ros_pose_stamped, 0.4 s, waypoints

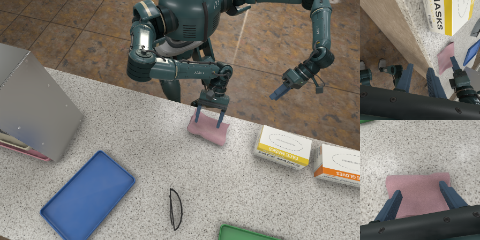R 487 -171 55, 45 -48 -75, -68 -73 6, 78. L 530 113 95, 0 -66 -75, 0 -75 66, 29. Camera 806 -447 891, -40 19 -89, 46 89 -1
right_pose: {position: {x: 0.4867, y: -0.1710, z: 0.0550}, orientation: {x: 0.874, y: -0.335, z: 0.316, w: 0.153}}
right_gripper: {position: 0.0782}
left_pose: {position: {x: 0.5300, y: 0.1131, z: 0.0951}, orientation: {x: 0.935, y: -0.001, z: -0.001, w: 0.355}}
left_gripper: {position: 0.0291}

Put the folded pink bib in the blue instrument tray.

right_pose: {position: {x: 0.4936, y: -0.1727, z: 0.0530}, orientation: {x: 0.861, y: -0.367, z: 0.321, w: 0.142}}
left_pose: {position: {x: 0.5295, y: 0.1135, z: 0.0953}, orientation: {x: 0.935, y: -0.005, z: -0.003, w: 0.355}}
